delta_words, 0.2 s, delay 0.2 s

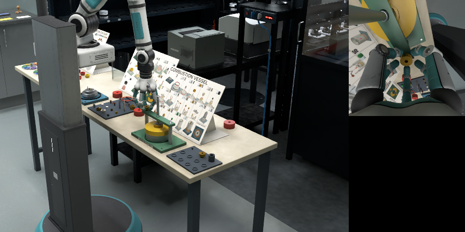R -131 859 2117, 0 100 0, -76 -1 65, 39, tips 0 -28 146, 26 -8 147, 16 22 146, -16 22 147, -26 -9 147. Base. Camera 1855, 0 40 92, 100 -1 0

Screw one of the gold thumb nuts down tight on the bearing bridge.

R right 0 ccw 4 close 1t500501500i498501500m500499500r500499500l501500500
